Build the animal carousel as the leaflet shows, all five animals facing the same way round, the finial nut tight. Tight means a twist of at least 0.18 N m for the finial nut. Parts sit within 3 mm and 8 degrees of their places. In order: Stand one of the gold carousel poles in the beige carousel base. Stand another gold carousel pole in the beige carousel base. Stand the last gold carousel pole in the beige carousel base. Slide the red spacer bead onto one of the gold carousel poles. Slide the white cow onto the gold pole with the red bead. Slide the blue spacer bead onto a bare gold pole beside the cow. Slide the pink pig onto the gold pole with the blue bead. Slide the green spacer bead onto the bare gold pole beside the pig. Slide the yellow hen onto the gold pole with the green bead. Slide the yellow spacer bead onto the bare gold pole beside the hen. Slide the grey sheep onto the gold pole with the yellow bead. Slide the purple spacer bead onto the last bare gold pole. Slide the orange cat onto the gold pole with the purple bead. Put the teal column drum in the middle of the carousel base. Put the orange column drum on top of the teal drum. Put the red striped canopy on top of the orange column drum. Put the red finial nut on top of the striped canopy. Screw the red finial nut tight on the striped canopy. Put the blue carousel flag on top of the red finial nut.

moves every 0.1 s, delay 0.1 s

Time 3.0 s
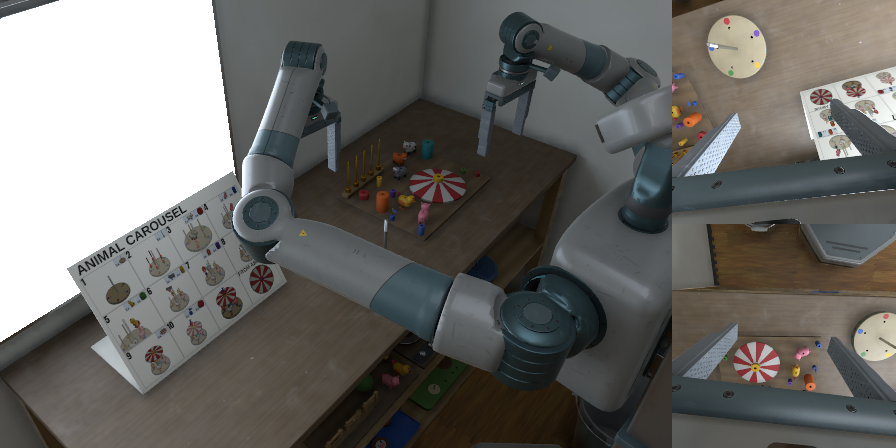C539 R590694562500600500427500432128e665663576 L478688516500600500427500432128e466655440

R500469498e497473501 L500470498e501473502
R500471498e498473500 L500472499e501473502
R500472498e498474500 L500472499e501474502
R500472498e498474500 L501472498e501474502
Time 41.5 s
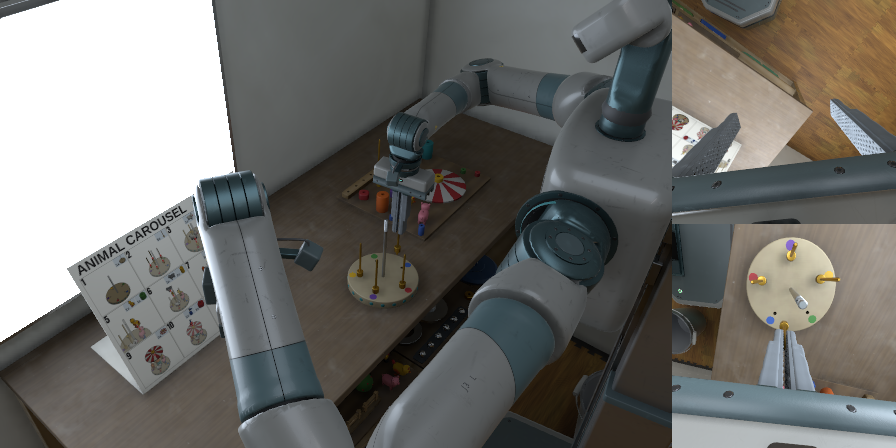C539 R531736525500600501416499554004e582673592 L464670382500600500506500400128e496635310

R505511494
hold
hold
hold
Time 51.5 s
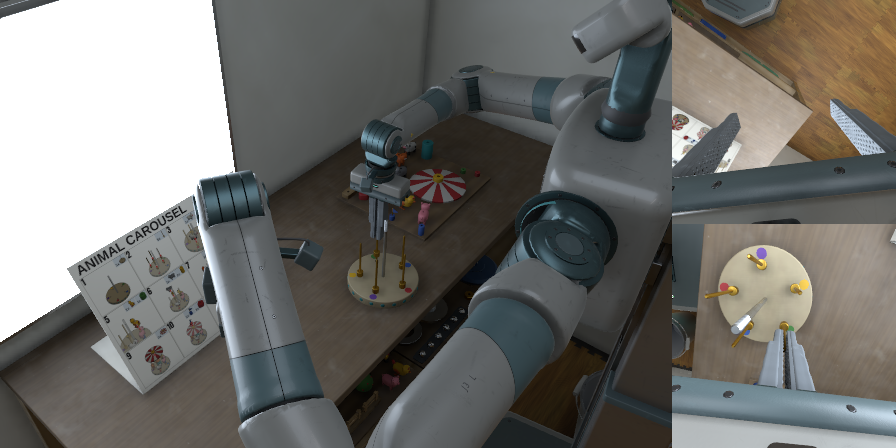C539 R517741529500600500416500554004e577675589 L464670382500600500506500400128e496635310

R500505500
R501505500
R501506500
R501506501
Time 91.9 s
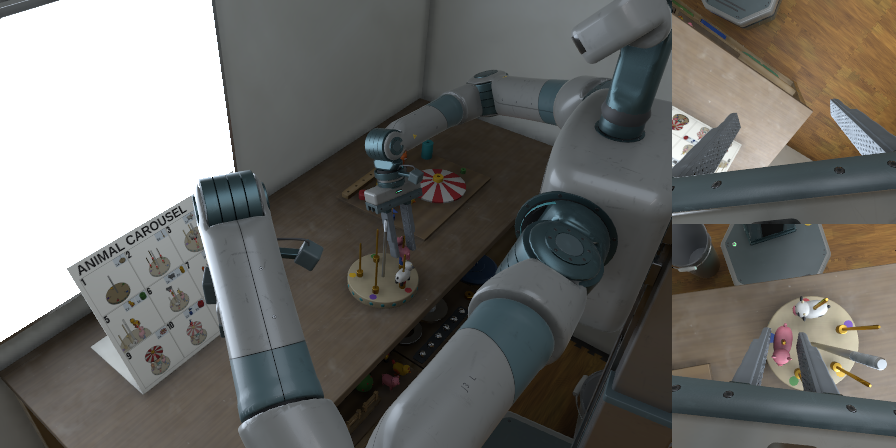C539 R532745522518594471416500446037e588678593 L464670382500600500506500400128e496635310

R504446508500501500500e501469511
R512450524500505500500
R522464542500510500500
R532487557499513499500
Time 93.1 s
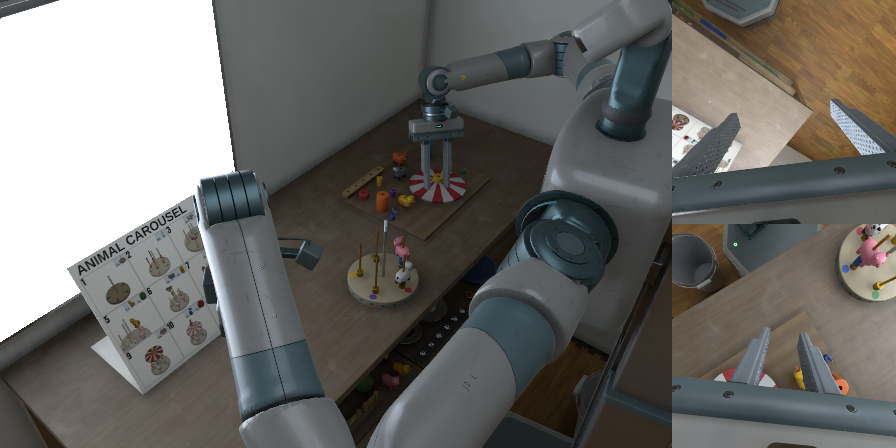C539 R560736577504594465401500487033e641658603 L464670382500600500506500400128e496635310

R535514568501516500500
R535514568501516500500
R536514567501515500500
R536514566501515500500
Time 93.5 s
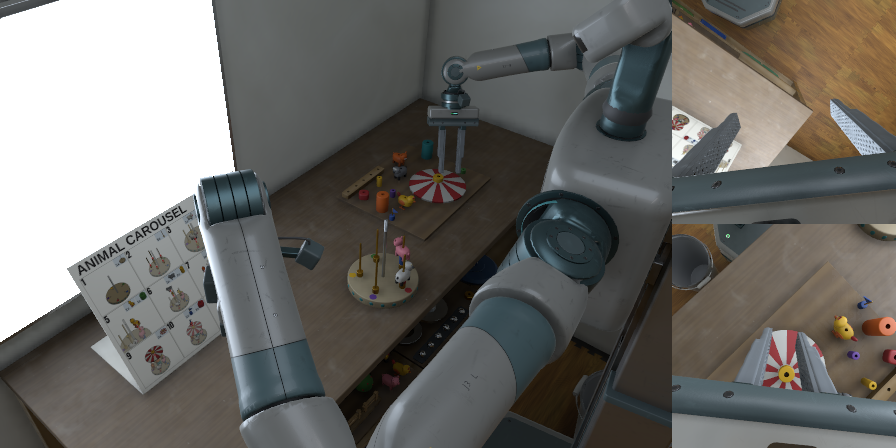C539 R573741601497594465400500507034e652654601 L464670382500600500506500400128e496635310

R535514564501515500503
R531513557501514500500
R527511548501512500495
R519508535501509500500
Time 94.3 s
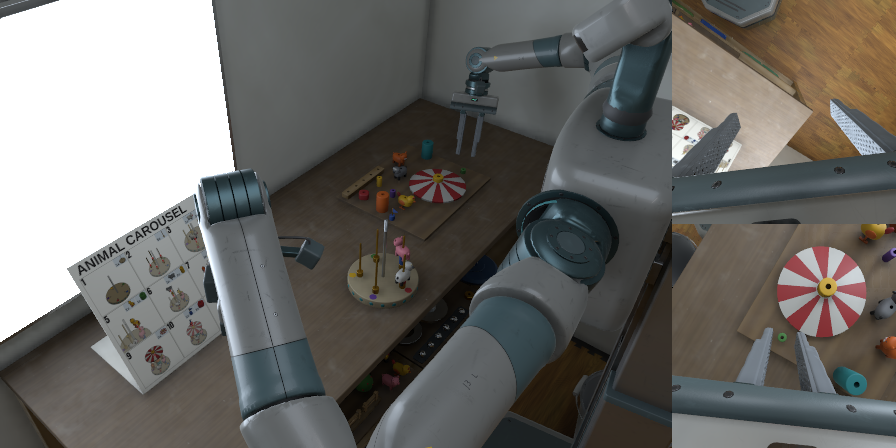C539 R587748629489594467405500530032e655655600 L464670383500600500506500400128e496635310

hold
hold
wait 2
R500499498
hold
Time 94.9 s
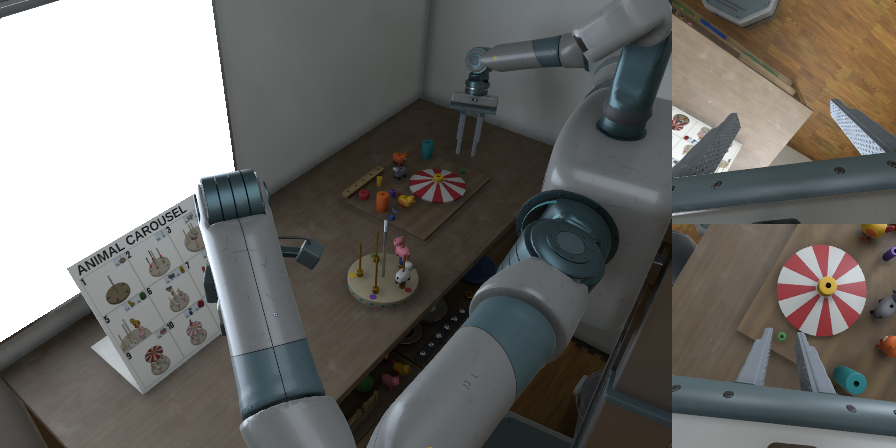C539 R587748629489594467405500530032e655655600 L464670383500600500506500400128e496635310

hold
hold
R500507499
R500516499
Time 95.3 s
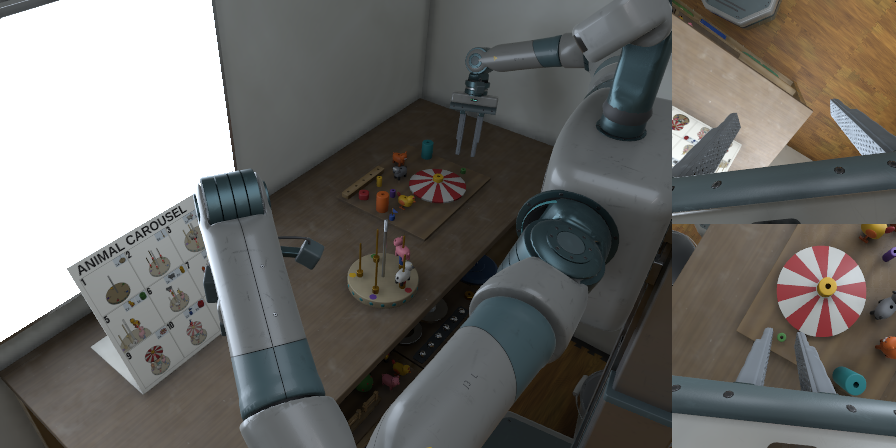C539 R587748629489594467405500530032e655655600 L464670383500600500506500400128e496635310

R501528499
R502533499
R502530500
R502522499
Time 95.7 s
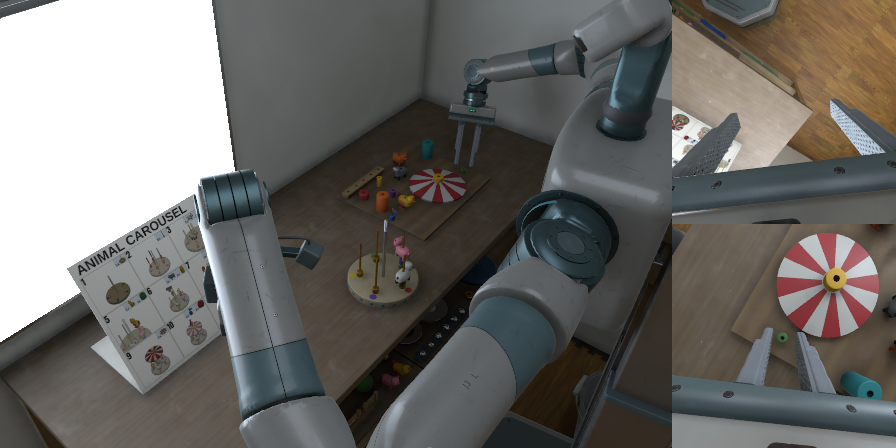C539 R587759629490594467405500530032e651659600 L464670383500600500506500400128e496635310

R501511499501501500500
R502504499501500500476
R501500499501500500500
hold
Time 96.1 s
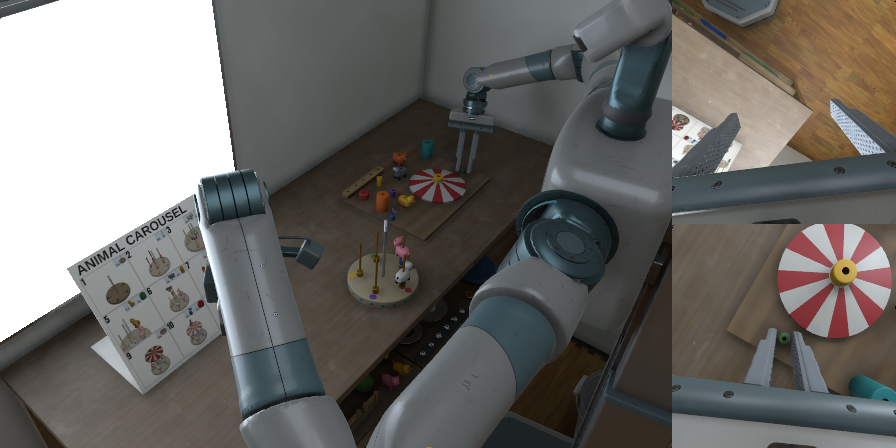C539 R587762629490594467405500530015e651661600 L464670383500600500506500400128e496635310

hold
R500497500
R500488500
R498478496
R490470483500499500500
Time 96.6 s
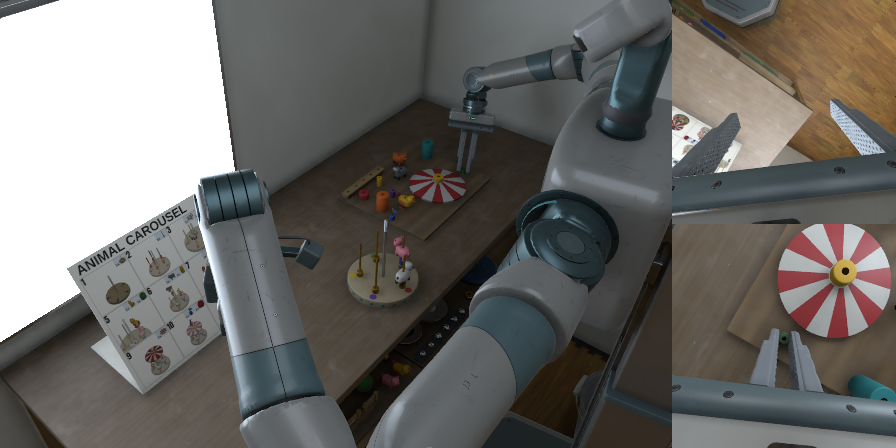C539 R587760629489594468405500530015e652659600 L464670383500600500506500400128e496635310

R479468467500498500500
R468472452499496500500
R462477445499496500500e494493503
R459481442499495500500e487500504
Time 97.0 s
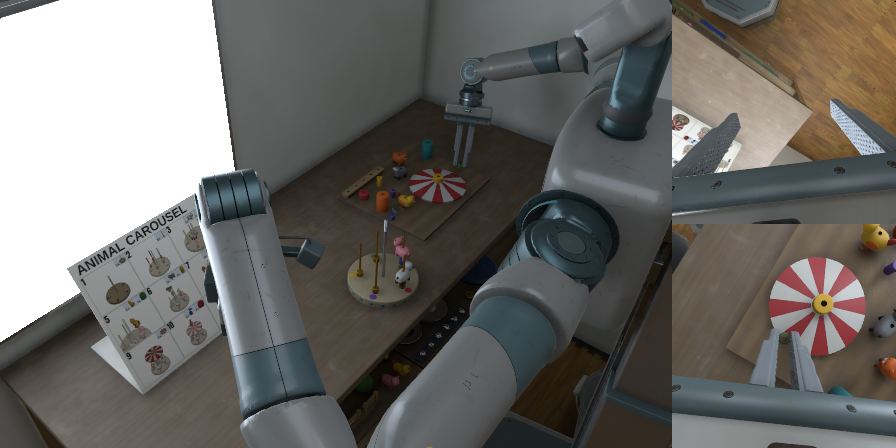C539 R579750617491594468404500527015e654655600 L464670382500600500506500400128e496635310

R457481442499496500500e482501505
R458482441499495500500e478507505
R457482440499496501500
R458483440499495501500
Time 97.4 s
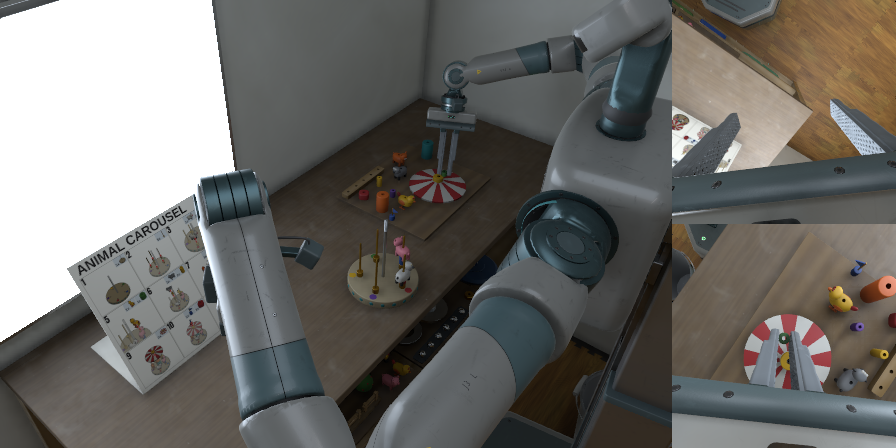C539 R563744596493594467402500522015e647657602 L464670383500600500506500400128e496635311

R458484441499496500500
R459483441500495500500
R459483441500496500500
R460483442500495500500e451510502
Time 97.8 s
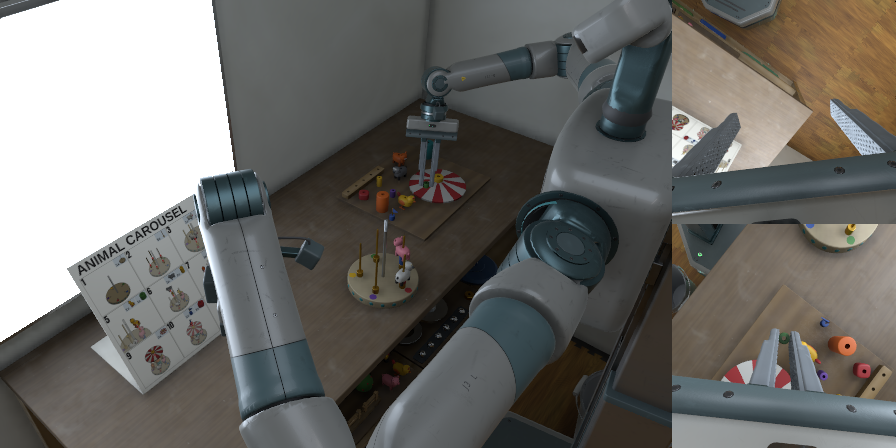C539 R548738575495594467401500516015e633661603 L464670382500600500506500400128e496635311

R460484443499496500500e447510500
R460484444499495501500e444508498
R460484443499496501500
R461483443500496501500
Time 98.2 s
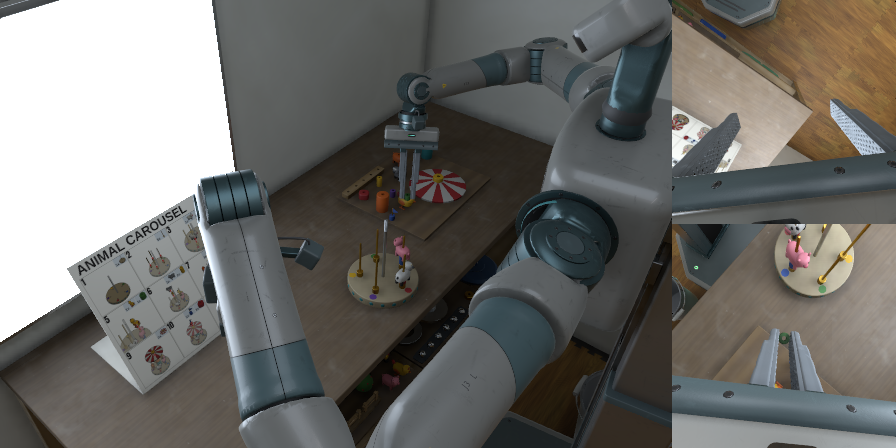C539 R533732554497594466401500511015e614664603 L464670382500600500506500400128e496635310

R463484443500496500500
R466488450500496500500
R472495459
R482504474499498501500
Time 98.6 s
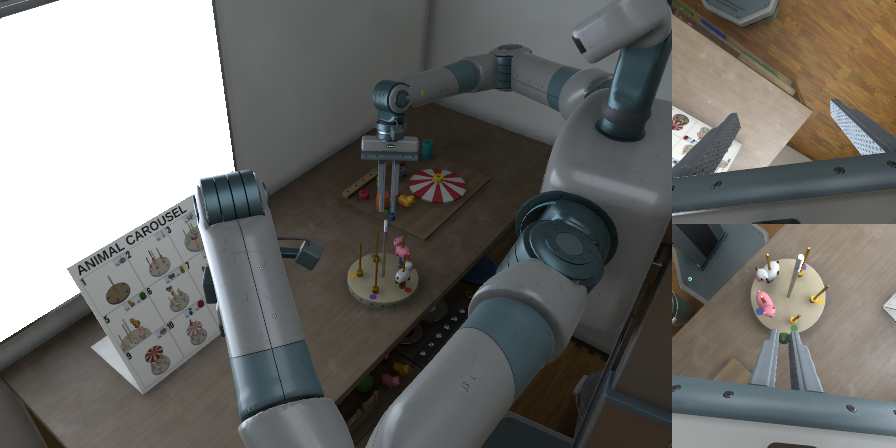C539 R520728535499594466400501506015e593667598 L464670382500600500506500400128e496635310

R492510487
R499510496
hold
hold
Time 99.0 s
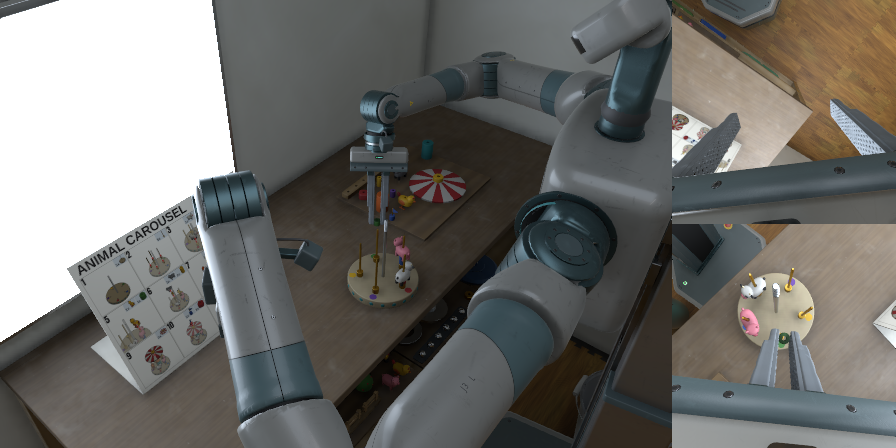C539 R516731529498594466400500504015e590669597 L464670382500600500506500400128e496635310

hold
hold
hold
R502499501
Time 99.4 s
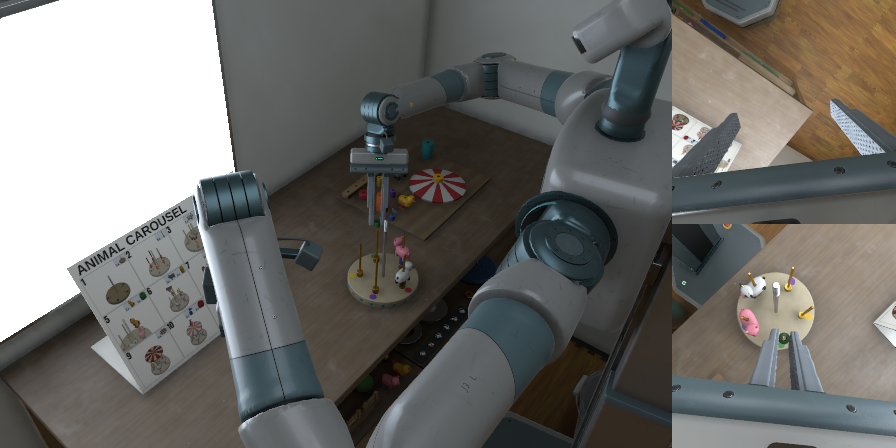C539 R516731529498594466400500504015e590669597 L464670382500600500506500400128e496635310

hold
R502499501
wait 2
R502501500
R503502499
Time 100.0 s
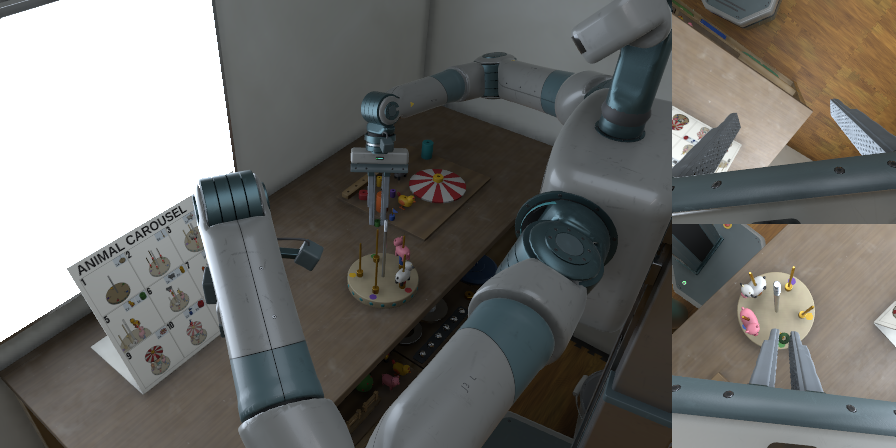C539 R516731530498594466400500504015e591669597 L464670382500600500506500400128e496635310

R503504499
R503505499
R502505500
R502505500
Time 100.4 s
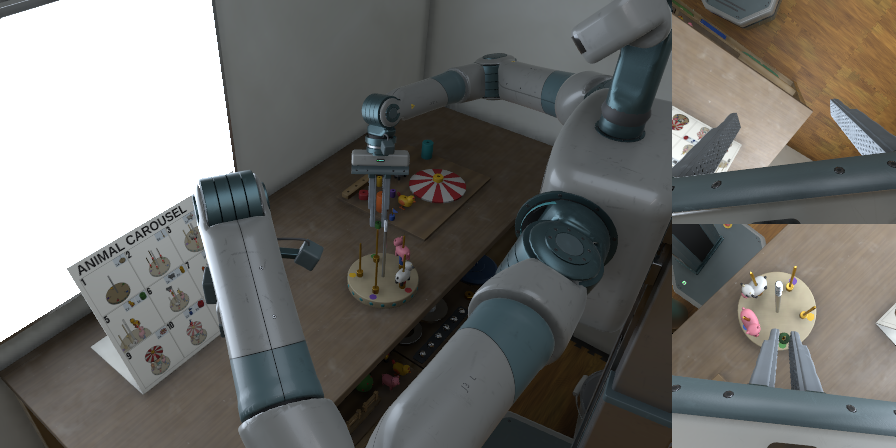C539 R517732529498594466400500504015e591670597 L464670382500600500506500400128e496635310

R501505501
R501505501
R501504500
hold
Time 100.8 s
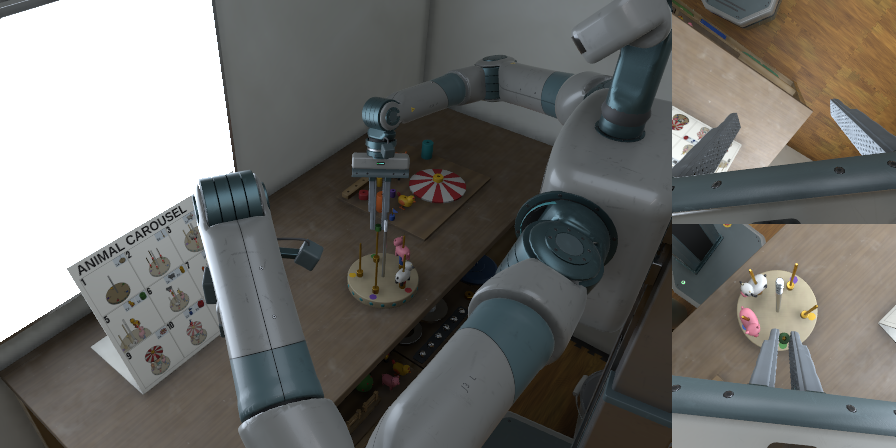C539 R517734529498594465400500504015e591671596 L464670382500600500506500400128e496635310

hold
hold
R502509501
R502518501
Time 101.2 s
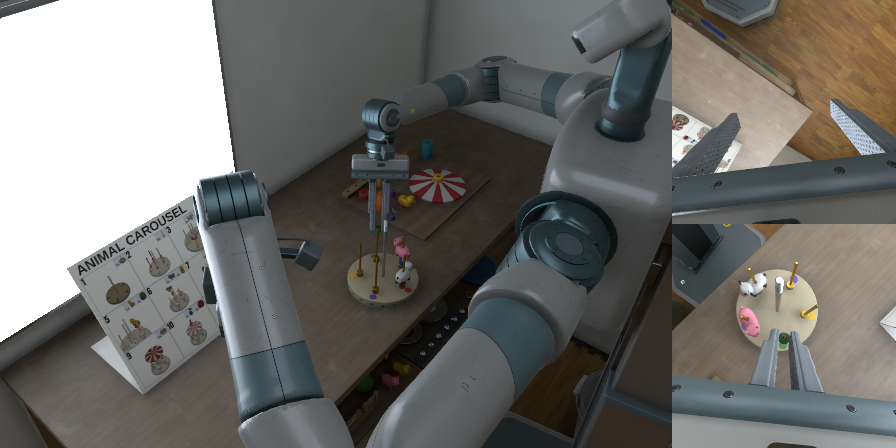C539 R517736529498594466400500504015e591672596 L464670382500600500506500400128e496635310

R502528500e500511496
R502532499
R502534499
R502534499
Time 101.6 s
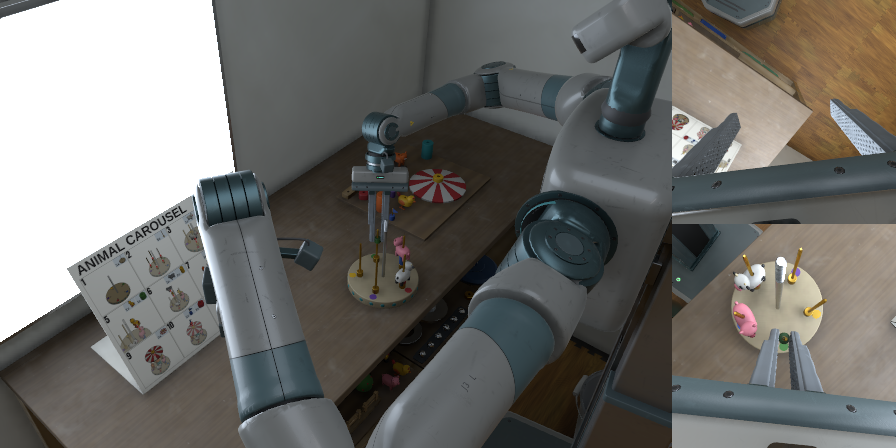C539 R517747529498594465400500505015e592676595 L464670382500600500506500400128e496635310

R502529500
R502522500
R502512500
R502504500500500500514
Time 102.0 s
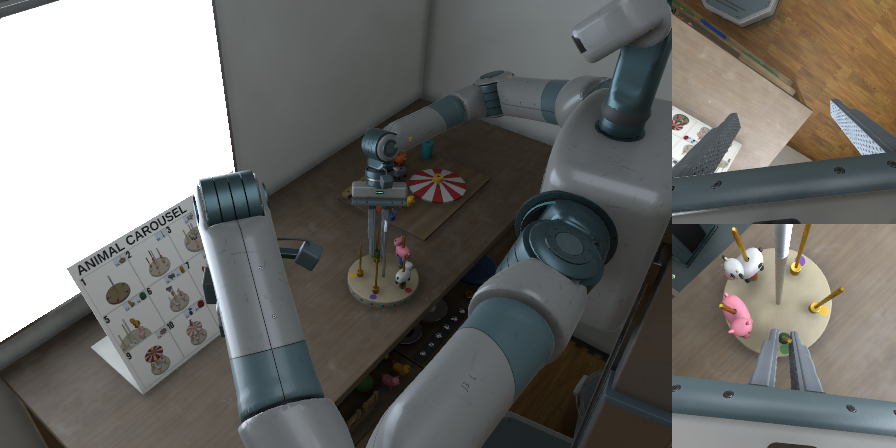C539 R517755529498594466400500504015e593681593 L464670382500600500506500400128e496635310

R502500500500500500512
R501499500
hold
R500498501
R500490506500498500500
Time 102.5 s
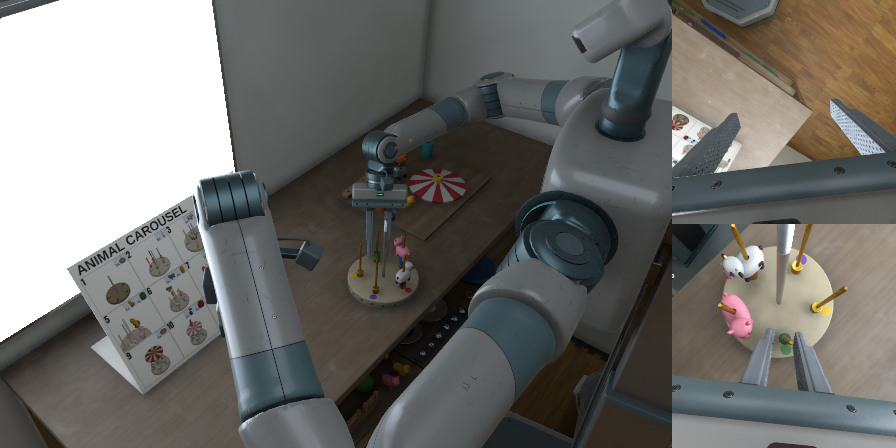C539 R517756529498594466400500504027e593681593 L464670382500600500506500400128e496635310

R499481514501495500500
R498480534502488500500
R497485554503480500500
R500490570503474500500
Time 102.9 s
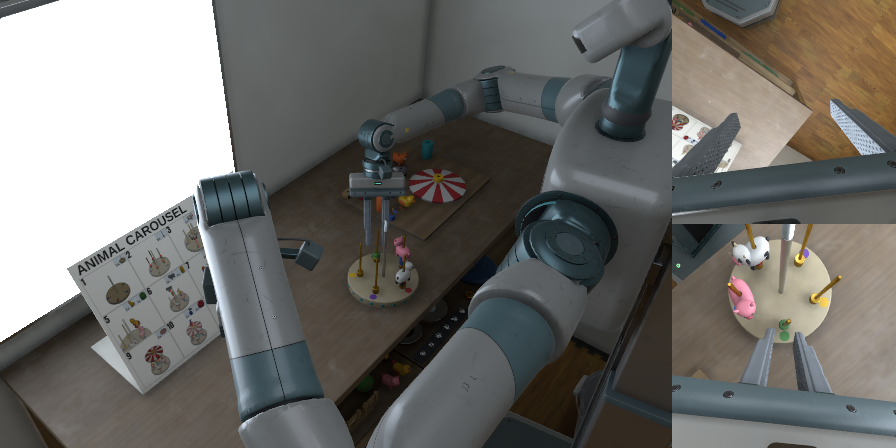C539 R516750540503595468400500491027e592676595 L464670382500600500506500400128e496635310

R505491576503471500504
R516490575503469501500
R527488571504468502505
R540489564504469502500
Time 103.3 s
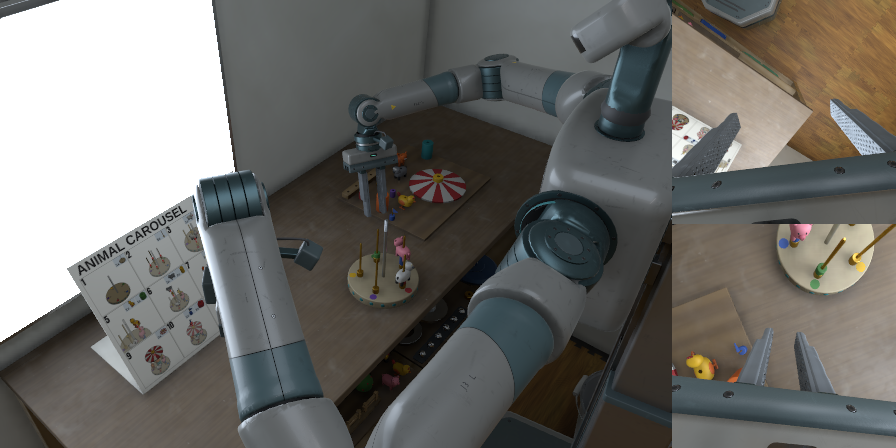C539 R520746566512596474411499455036e595669598 L464670382500600500506500400128e496635310

R548490558504471502505
R549494549503474501500
R542498540503478501500e530487508
R528506526502485501500
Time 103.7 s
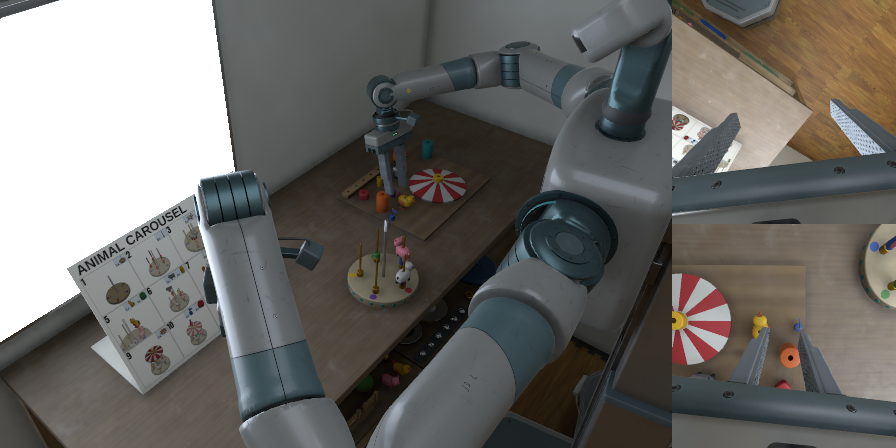C539 R536744585518597482430500428041e608664602 L464670382500600500506500400128e497635310

R515512514
R506511504
hold
hold
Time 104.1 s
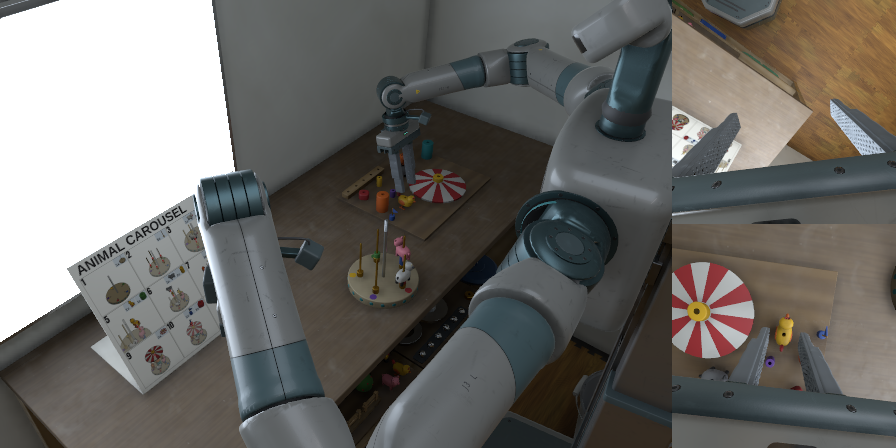C539 R540748589518597484435500424041e611664603 L464670382500600500506500400128e496635310

hold
R501499500
hold
R500504501500501500500
R500511501500503500500
R500520501500504500500
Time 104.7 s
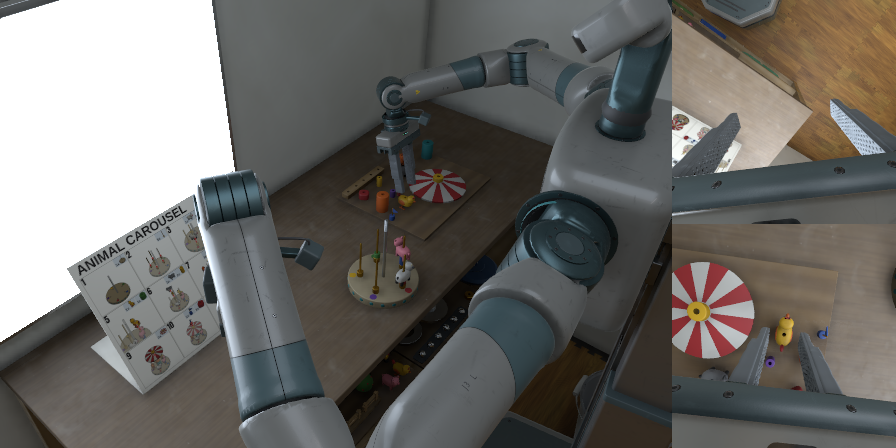C539 R540748589518597484434500425041e611665602 L464670382500600500506500400128e496635310

R500526500500504500500
R500527500
R501522500
R501514499
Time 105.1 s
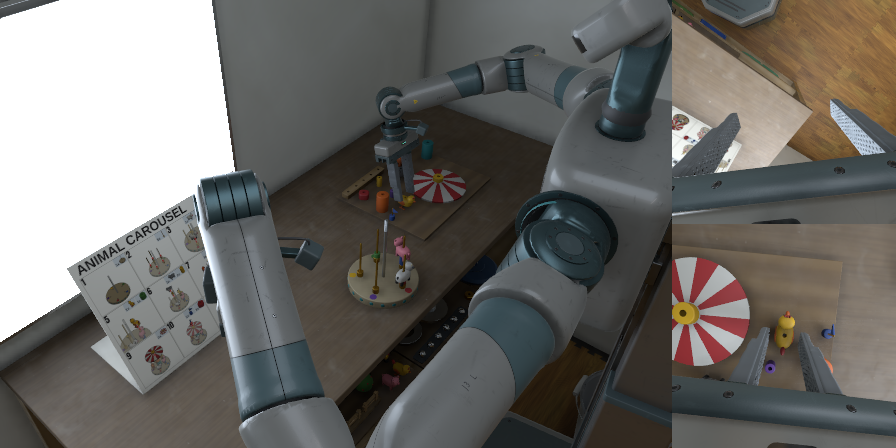C539 R540757589518597483431500427041e609669601 L464670382500600500506500400128e496635310

R501506499
R501502499500500500478
R501500500
hold
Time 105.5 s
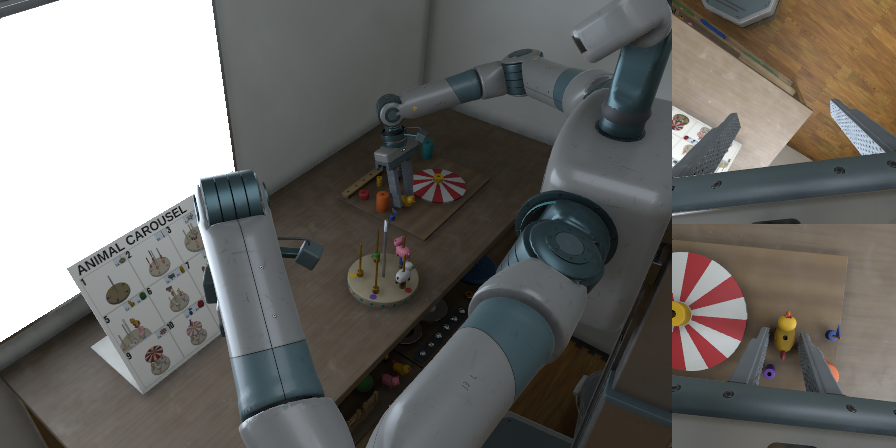C539 R540760589518597483431500427028e609670601 L464670382500600500506500400128e496635310

hold
R501494500
R501484499
R500469495500505500500
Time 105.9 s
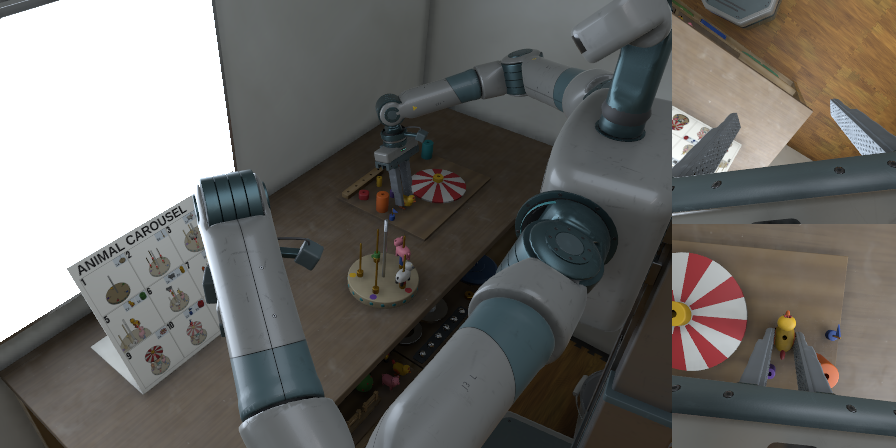C539 R540758589518597483431500427027e610669601 L464670382500600500506500400128e496635310

R497455488500514500500
R492452478500525500500
R488460467500534500500
R486471459499540500500
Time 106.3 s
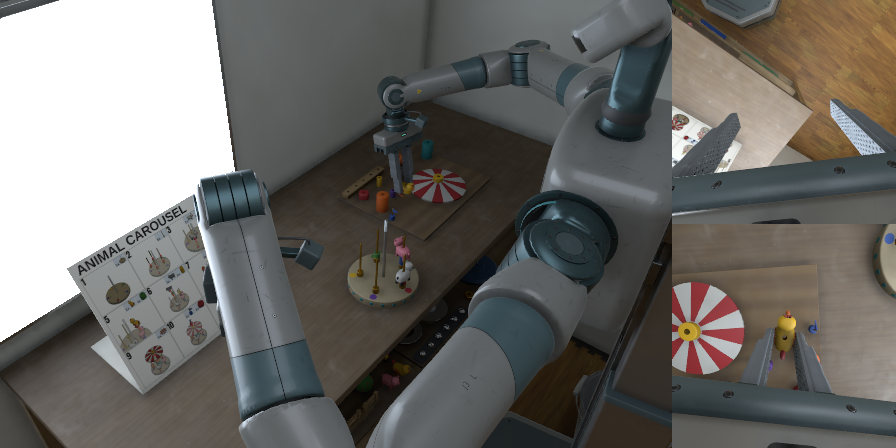C539 R537743582513597480415500448027e612664603 L464670382500600500506500400128e496635310

R485480456499544500500e503496501
R485485456499545500500
R485487456499545501500
R484487456499545501500
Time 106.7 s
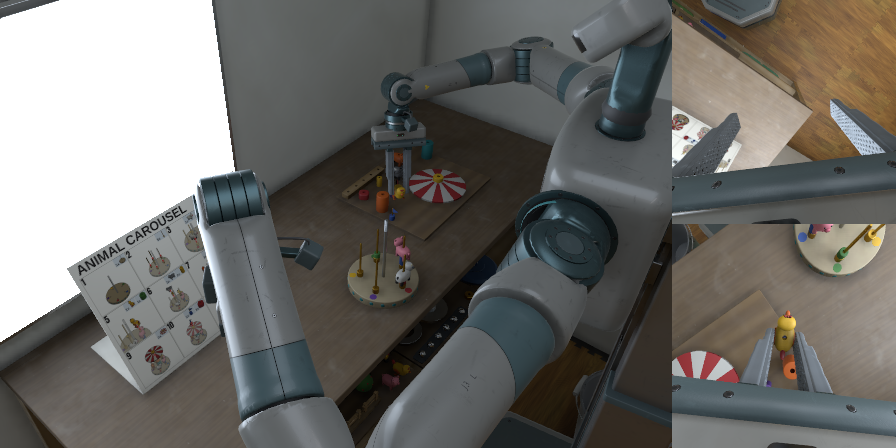C539 R531737566500597477400500500027e613663603 L464670382500600500506500400128e496635310

R484486456499546501500
R484486456499546500500
R485487457499545500500
R485487457499545500500
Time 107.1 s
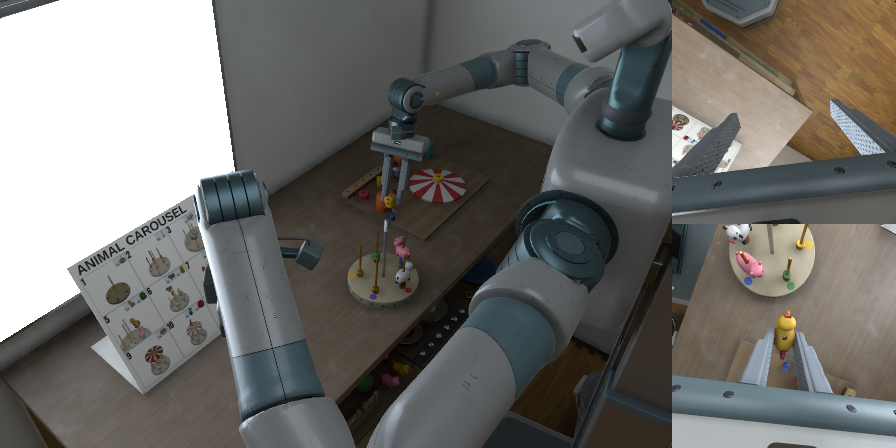C539 R525732551487597480416500554027e610665602 L464670382500600500506500400128e496635310

R486487458500544501500
R486489458500543501500e463509491
R486492459500542501500
R488498466499535500500
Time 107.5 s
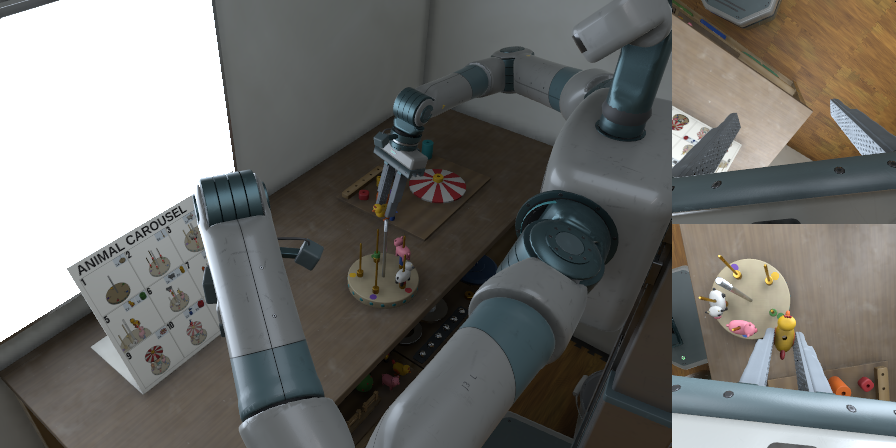C539 R520729535478597490456499590027e598668599 L464670382500600500506500400128e496635310

R492506478499523500500
R497510490499511500500
R500507497
hold
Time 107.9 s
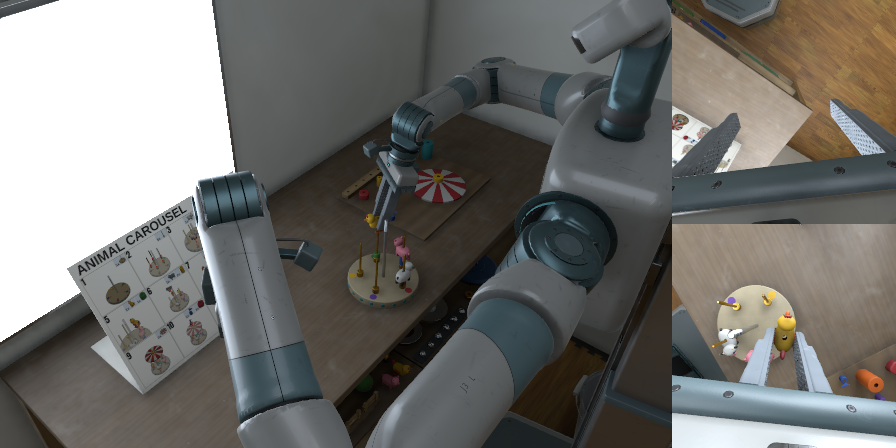C539 R517731530477597494475500597027e591673596 L464670382500600500506500400128e496635310

R501500500500501500500
hold
hold
hold
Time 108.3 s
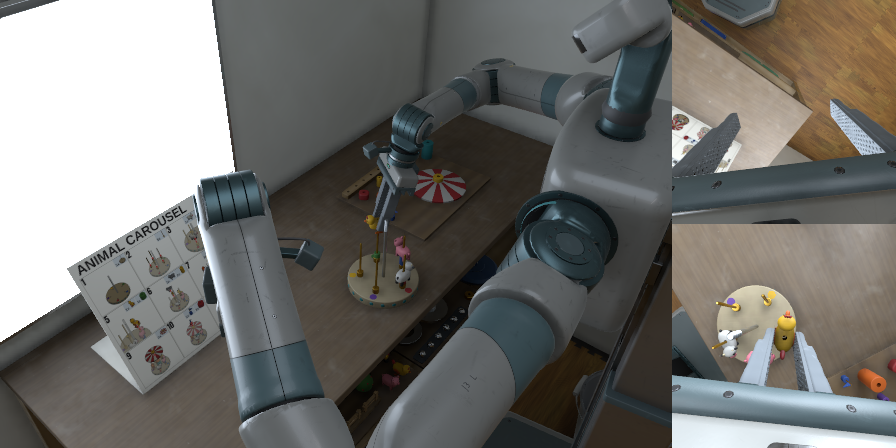C539 R517732529477597494476500597027e591673596 L464670382500600500506500400128e496635310

hold
R502502500500501500500
R501504500500502500500
R502505500
R501504501
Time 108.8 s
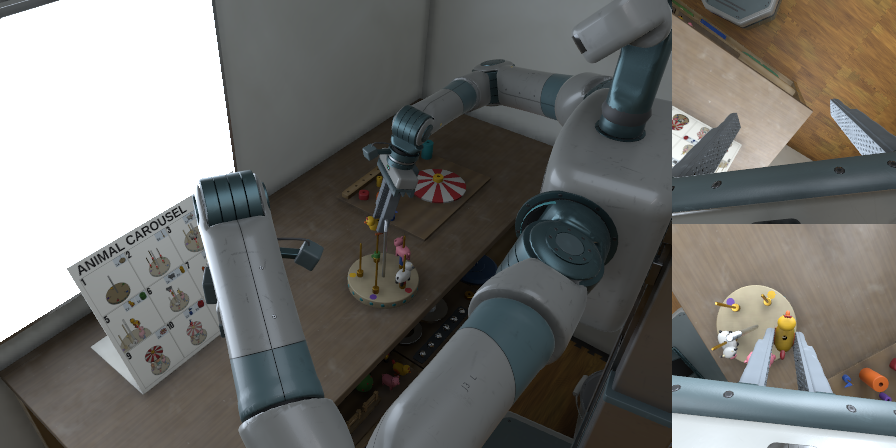C539 R517733529477597494478500597027e591674595 L464670382500600500506500400128e496635310

R502504501
R501504500
R501504500
R501503500
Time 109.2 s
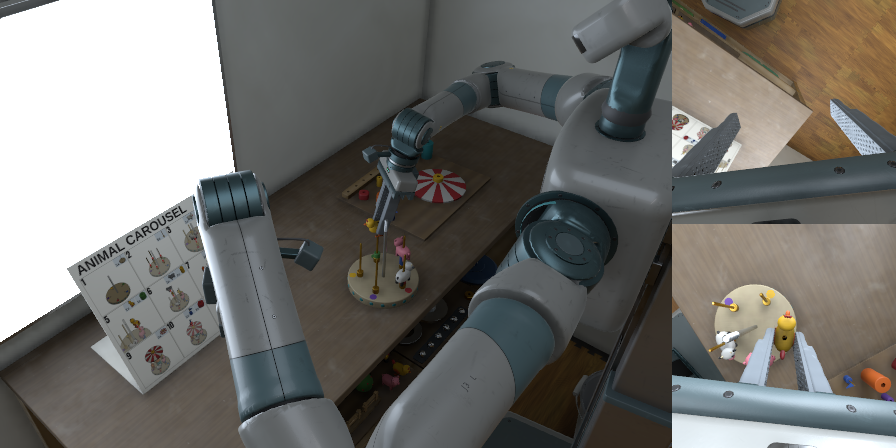C539 R517735530477597495478500597027e591675595 L464670382500600500506500400128e496635310

hold
hold
hold
R501510500
R501522501
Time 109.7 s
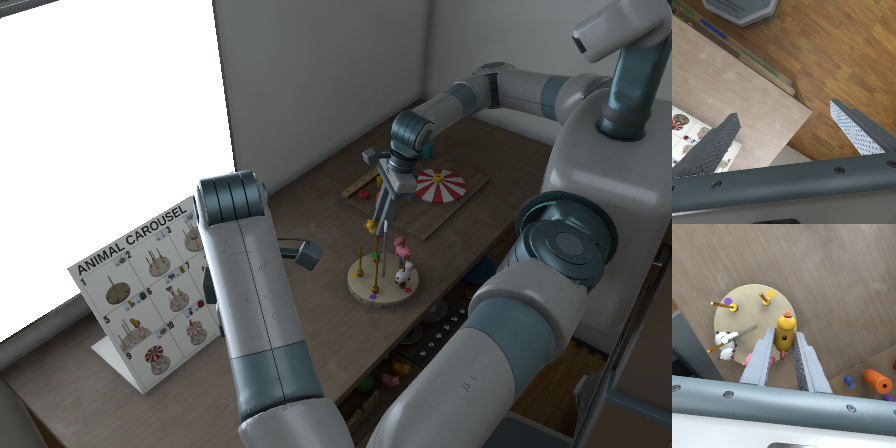C539 R517735530477597495478500597027e591675595 L464670382500600500506500400128e496635310

R501532501
R501535501500500501500
R502531501
R502525501
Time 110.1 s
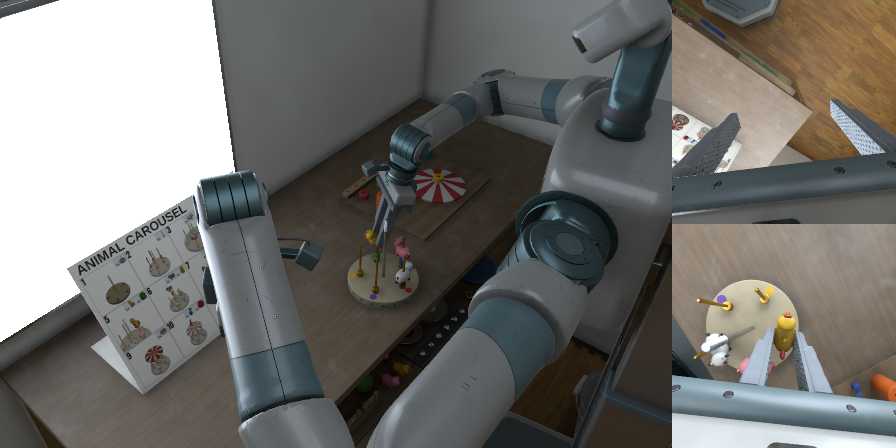C539 R517747530477597494478500597027e594682593 L464670382500600500506500400128e496635310

R502515501
R502507500500500500515
R501501500500500500512
Re498497501
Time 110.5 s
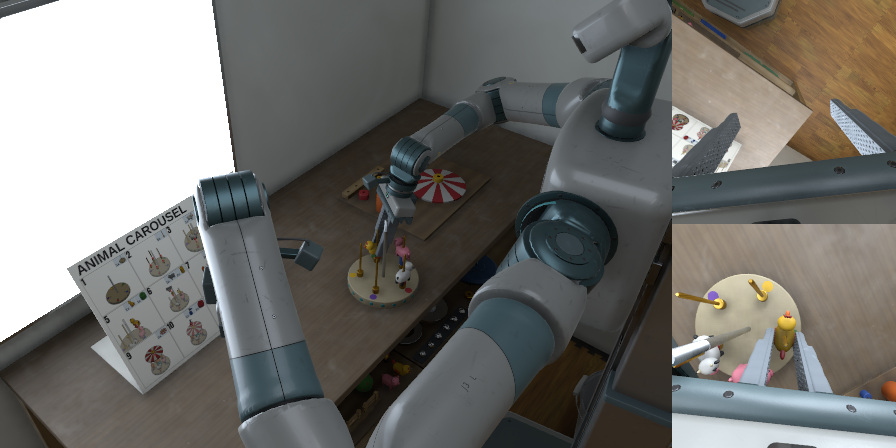C539 R518752530477597495477500597043e595684592 L464670382500600500506500400128e496635310

hold
R501497500
R501490500
R502479500
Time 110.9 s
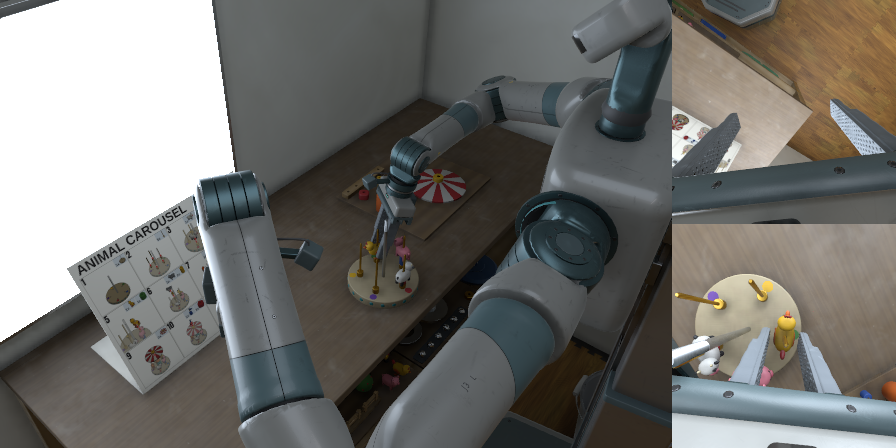C539 R518752530477597494478500597039e594683593 L464670382500600500506500400128e496635310

R503462502
R508452508500501500500
R520458523500503501500
R532476540500504501500e549474520
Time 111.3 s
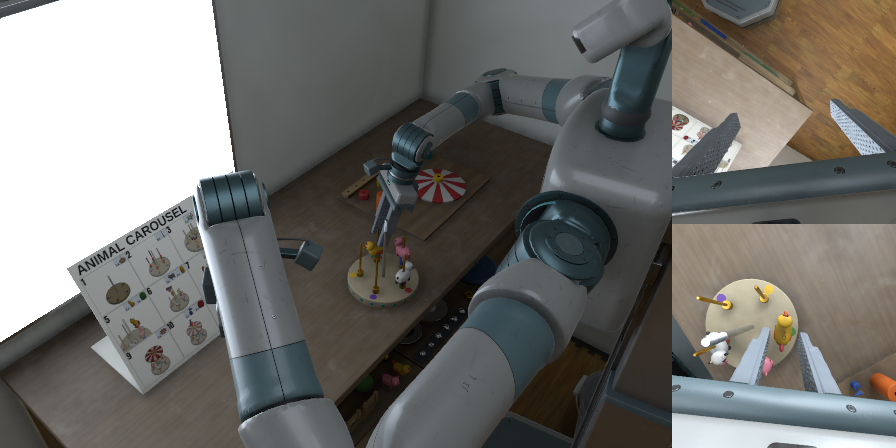C539 R519738531476597495478500598039e596675596 L464670382500600500506500400128e496635310

R534494555499505502500e566477519
R527504564499506502500
R515511568499506502500
R504513569500506502503
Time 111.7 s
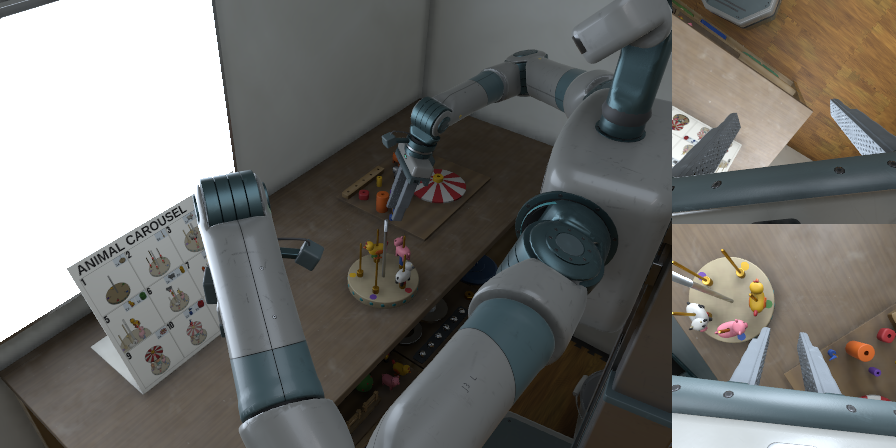C539 R529736551474596496485500599039e619668602 L465670382500600500506500400128e496635310

R497513570500506503500
R495512570501507503492
R494512571501507503500
R494512570501507503500e510493501
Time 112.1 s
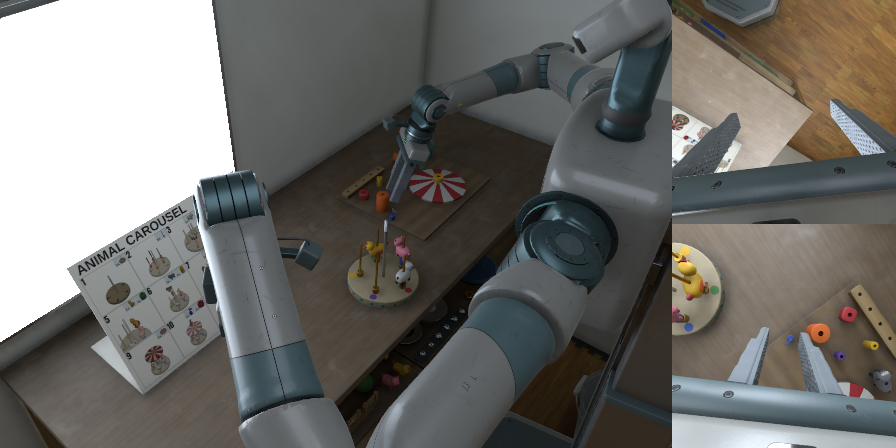C539 R528741576471596497492501600035e629666603 L464670382500600500506500400128e496635310

R493511568501506503500e505497500
R493510564501506503497e501499500
R494509556500505503500e497501500
R496508548501505502500
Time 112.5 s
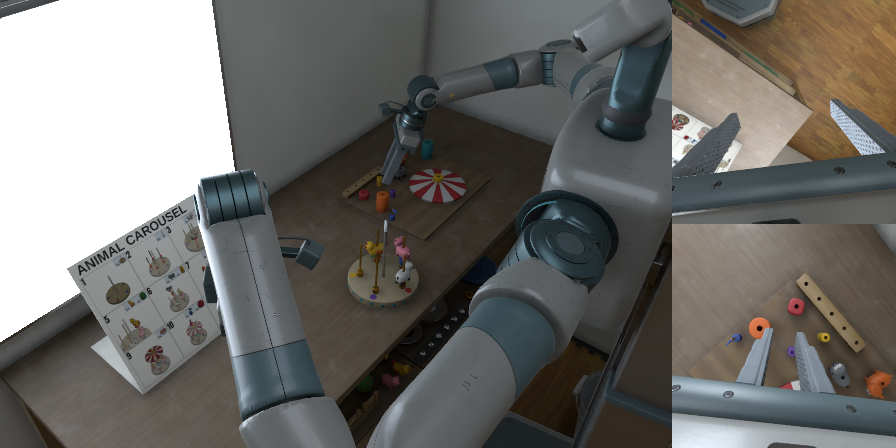C539 R525745600468595500500500600032e631665603 L464670382500600500506500400128e496635310

R497506536501504502500
R498504524
R499502513
hold
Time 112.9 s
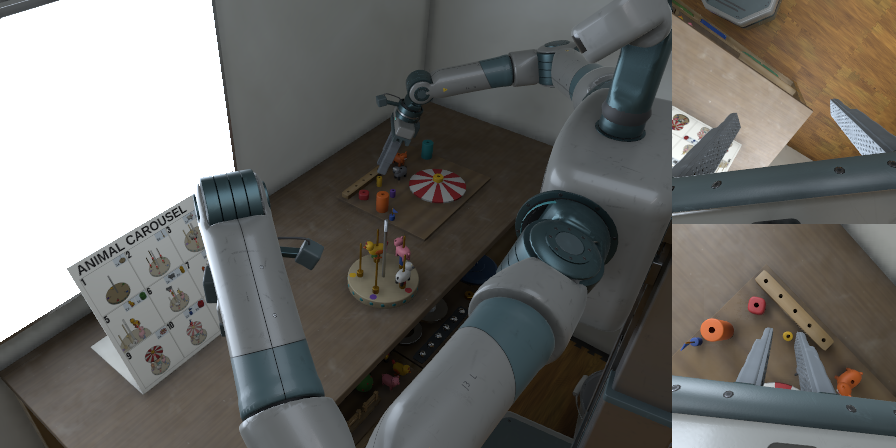C539 R524748613466594501504500600032e630665603 L464670382500600500506500400128e496635310

hold
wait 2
R501499499
hold
R501499498
